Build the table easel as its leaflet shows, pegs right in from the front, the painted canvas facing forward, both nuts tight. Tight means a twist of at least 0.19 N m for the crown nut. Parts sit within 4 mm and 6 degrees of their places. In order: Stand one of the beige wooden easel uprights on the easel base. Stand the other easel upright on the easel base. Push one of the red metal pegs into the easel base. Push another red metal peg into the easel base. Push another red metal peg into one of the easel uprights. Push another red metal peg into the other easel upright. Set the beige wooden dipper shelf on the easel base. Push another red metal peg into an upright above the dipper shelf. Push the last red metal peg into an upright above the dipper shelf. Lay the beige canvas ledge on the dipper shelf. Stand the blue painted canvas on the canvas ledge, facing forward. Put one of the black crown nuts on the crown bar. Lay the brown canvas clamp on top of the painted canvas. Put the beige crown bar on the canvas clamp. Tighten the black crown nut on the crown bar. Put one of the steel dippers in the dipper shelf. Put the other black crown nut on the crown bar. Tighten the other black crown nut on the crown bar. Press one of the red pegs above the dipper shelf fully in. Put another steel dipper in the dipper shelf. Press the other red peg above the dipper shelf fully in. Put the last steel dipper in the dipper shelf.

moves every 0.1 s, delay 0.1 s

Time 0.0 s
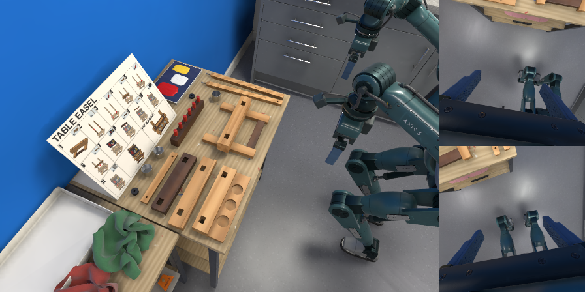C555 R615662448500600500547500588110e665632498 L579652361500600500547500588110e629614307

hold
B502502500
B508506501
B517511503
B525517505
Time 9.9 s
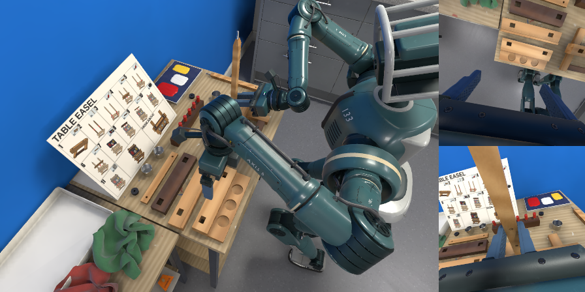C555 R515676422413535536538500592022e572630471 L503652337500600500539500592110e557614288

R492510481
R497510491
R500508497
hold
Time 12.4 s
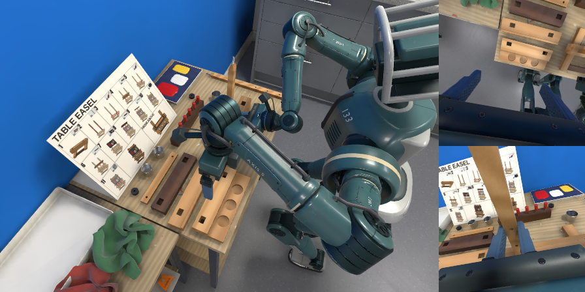C555 R511688413413534536538500592022e567633459 L503652337500600500539500592110e557614288

R501506500
R501506500
R501506501
R500500500500500500500
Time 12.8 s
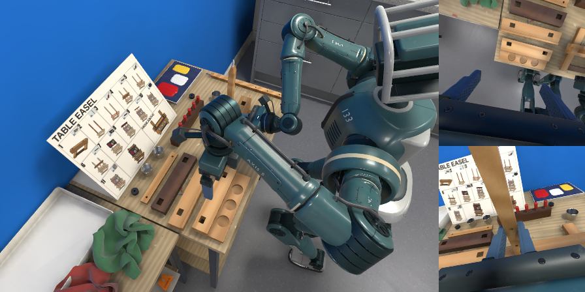C555 R512690413413533536538500592022e567634458 L503652337500600500539500592110e557614288

R501499500500500499500
hold
R501499500
hold
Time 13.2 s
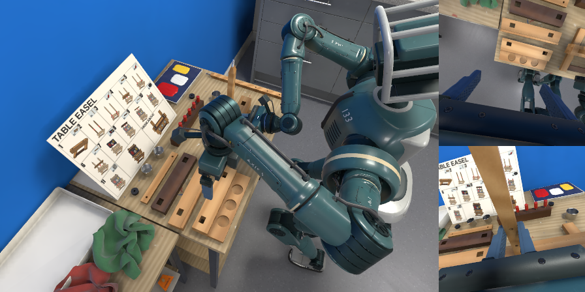C555 R512690413413534536538500592022e567634458 L503652337500600500539500592110e557614288

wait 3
R500500499500500499500
R499501499
R500503500
R500504500
R500504500
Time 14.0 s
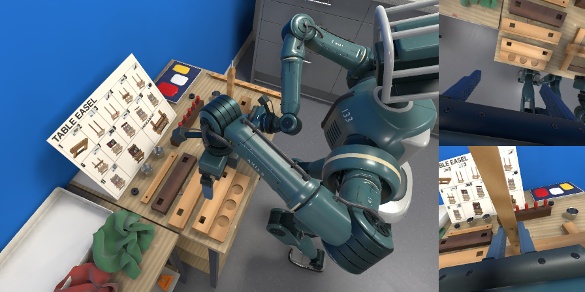C555 R511691413413534536538499592022e567634458 L503652338500600500539500592110e557614288

R500504500
R500504499
R500504499
R500504499
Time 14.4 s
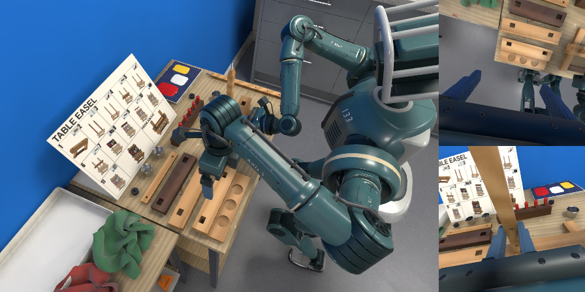C555 R511692413413534536538499592022e566635458 L503652338500600500539500592110e557614288

R500504500
R500503500
R500503500
R500503500
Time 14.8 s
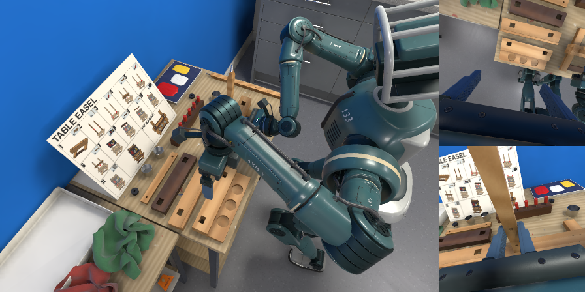C555 R511694413413534536538499592022e566636457 L503652337500600500539500592110e557614288

R500503500
R500504500
R500505500
R500506500
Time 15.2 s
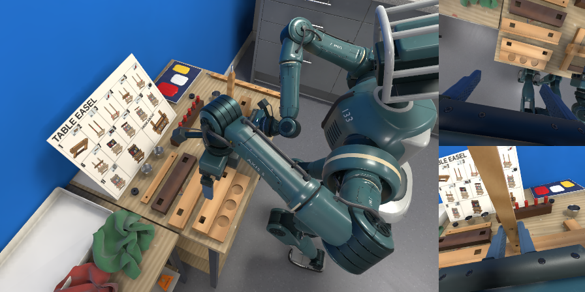C555 R511694413413534536538500592022e566637457 L503652337500600500539500592110e557614288

R500500500
hold
hold
hold
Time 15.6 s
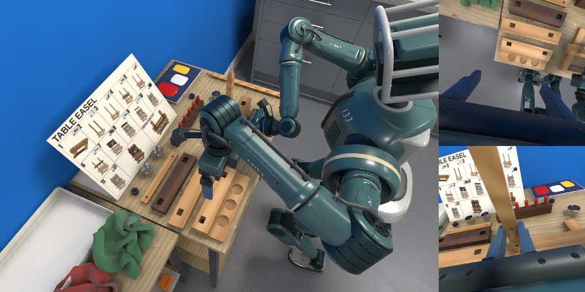C555 R511694413413534536538499592022e566636457 L503652337500600500539500592110e557614288

hold
hold
R500500500500500500516
hold
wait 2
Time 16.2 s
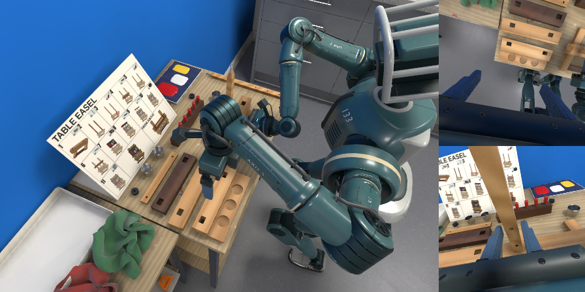C555 R511694413413534536538499592037e566636457 L503652337500600500539500592110e557614288

hold
hold
R504499499
R508497498
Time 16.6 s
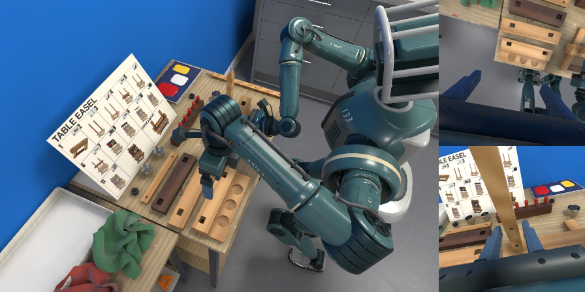C555 R512694413413534536538500592038e566636457 L503652338500600500539500592110e557614288

R514495499
R518494505
R520494518500500499500e510482511
R519495530e515477519
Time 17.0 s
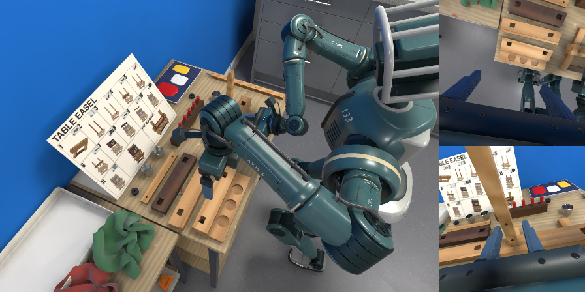C555 R518692414413534536538499593038e566635458 L503652337500600500539500592110e557614288

R517498534499500496500e516483529
R514501533497501492500
R511503529495501489500
R508504524494501486500
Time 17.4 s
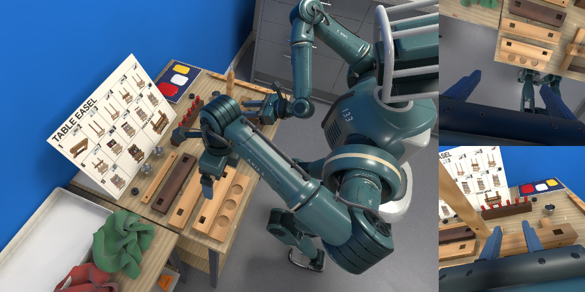C555 R525692430417545534538499592038e575627474 L503652338500600500539500592110e557614288

R508504522493500484500
R508504521493500484500
R509503520493501484500
R508502520493501483500
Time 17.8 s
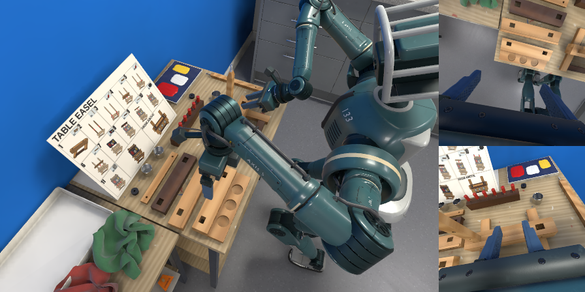C555 R529693439431566529539500592038e586626489 L503652338500600500539500592110e557614288

R508503520493500483500
R508503520493500484500
R508504519493500484500
R508504519493501484503
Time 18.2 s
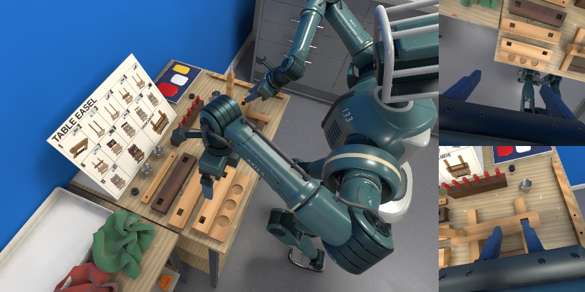C555 R532694447447582522539500592038e593627497 L503652338500600500539500592110e557614288

R508503520493501483500
R508502520493500483500
R508502520493500484496
R509503520493501484500
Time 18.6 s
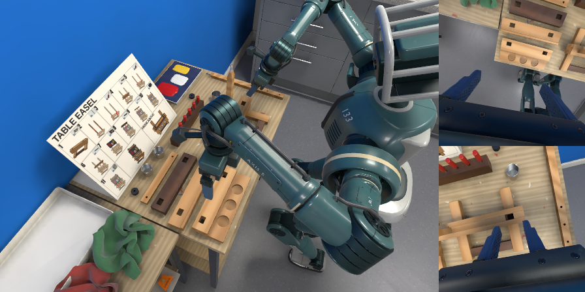C555 R535696455469594513539500592041e600631504 L503652337500600500539500592110e557614288

R510502519493501483500
R509501519493500484500e504505504
R509500519493500484500
R509500519493500484500
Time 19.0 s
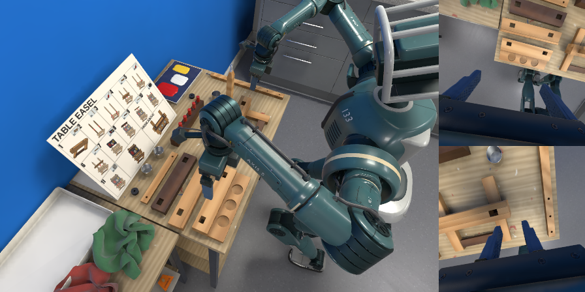C555 R540696465496600501540501592037e603635507 L503652337500600500539500592110e557614288

R509501519493500483500
R509501520493500484500
R509502521494501485500
R509504523495501486500
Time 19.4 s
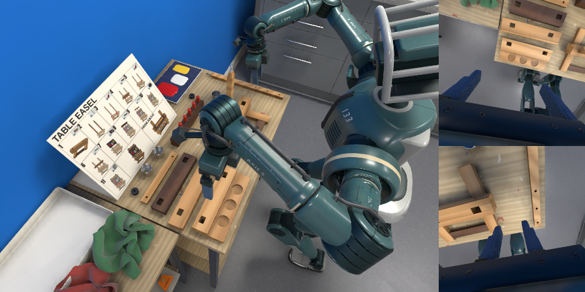C555 R544697473520597490540501591037e602639508 L503652337500600500539500592110e557614288

R509511526496500489500
R509518530497500493500e504510505
R507525529
R505528524500500499500
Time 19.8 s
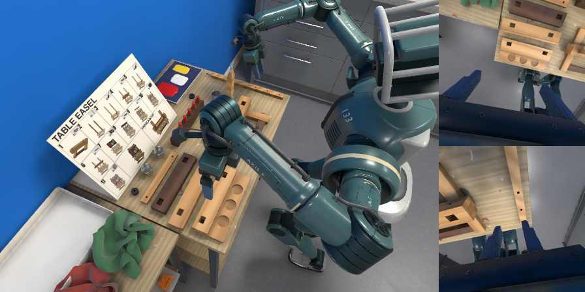C555 R547702484531594485541501591037e602642510 L503652337500600500539500592110e557615288

R503529515
R501527507
R500520502
R500512501
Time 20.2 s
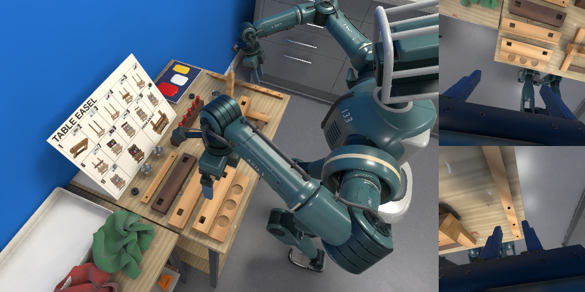C555 R548715490532594485541500591037e603649512 L503652338500600500539500592110e557615288

R500505500
hold
hold
R500504500
R500509500
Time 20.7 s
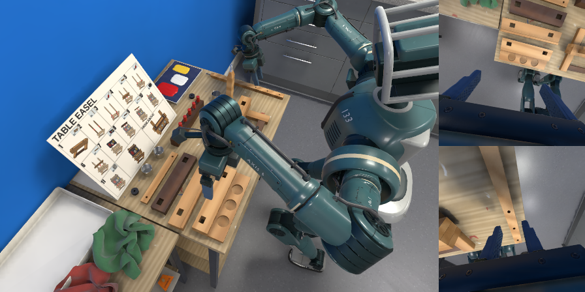C555 R548716490531594486541500591037e603649512 L503652337500600500539500592110e557615288

R500516500
R500520500
R500520499
R499517499500500501500e497503499
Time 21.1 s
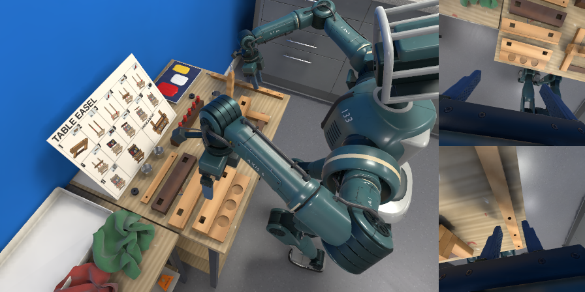C555 R548724490532594486541500591037e602653512 L503652338500600500539500592110e557615288

R499512500
R499506500
R500503500
hold
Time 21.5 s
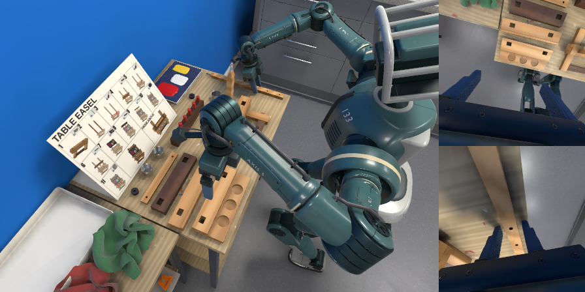C555 R548728489531594486541501591037e601654512 L503652337500600500539500592110e557614288

R500500500500500500463
hold
hold
hold
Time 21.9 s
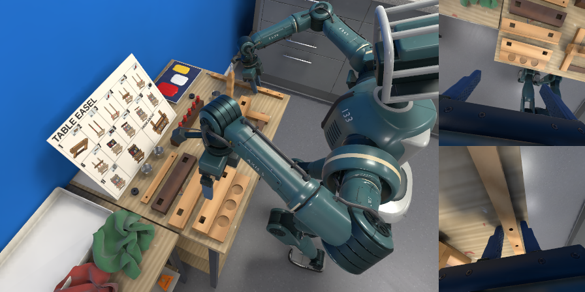C555 R548728489531594486541501591027e601654512 L503652337500600500539500592110e557614288

hold
hold
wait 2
R500495499
R500489499
